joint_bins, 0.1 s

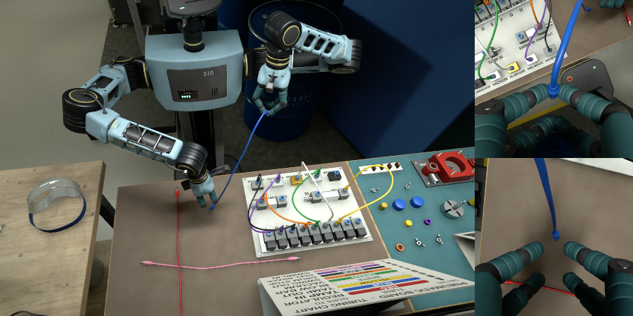R joints 112 20 -111 91 115 -72 52, 468 -17 981, -3 11 -99, 98 21 -1, 18, tips 19 -17 131, 19 17 131, -19 17 132, -19 -17 131. L joints 124 57 -73 119 -55 111 -44, 330 192 1209, 14 -7 -99, -43 -90 0, 5, tips 19 10 130, 19 -11 130, -19 -5 130, -19 5 130. Torso joints 681. Base. Camera 891 -9 1786, -56 12 -82, 16 99 3

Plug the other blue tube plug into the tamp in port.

125 128 125 127 127 132 125 42 128 128 128 128 128 128 128 128 128 128 128 128 128 128 128 129 128 128 128 0 128 128 128 128 128 128 128 128 128 128 128 128 128 128 128 128
